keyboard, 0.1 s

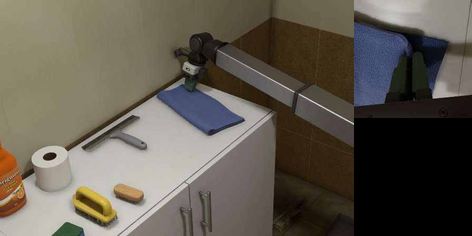R -21 1137 1947, -28 96 -4, 58 20 79, 4. Camera 1165, -3 55 84, 100 6 0

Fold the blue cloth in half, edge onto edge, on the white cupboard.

> a2 w3 x4
